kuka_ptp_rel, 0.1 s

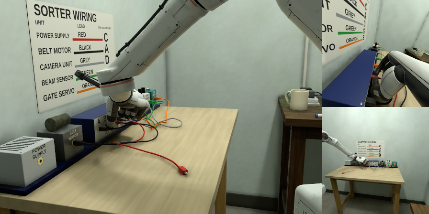R joints 33 36 94 -95 59 134, 570 -547 45, 28 -45 -85, -50 -82 27, 0, tips 22 52 154, 26 80 158, 10 65 89, -14 61 79, -32 59 72. Torso joints 382. Base. Camera 512 452 303, -9 -97 -20, -99 10 -3

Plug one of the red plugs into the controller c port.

SET_thumb({thumb_x -0.4, thumb_y -3.1, thumb_z 0.6})
SET_index({index_x -0.5, index_y 3.0, index_z 1.0})
